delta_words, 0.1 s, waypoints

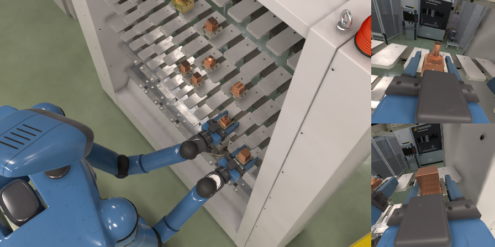R 221 1471 680, 78 0 62, 62 0 -78, 59. L 156 1471 839, 78 0 62, 62 0 -78, 59. Base. Camera 2596, -2 87 49, 100 2 0

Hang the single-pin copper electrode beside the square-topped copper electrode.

R left 2 up 2 near 1 tipaway 0 close 19 L left 38 up 4 near 20 tipaway 0 close 19 B499500500
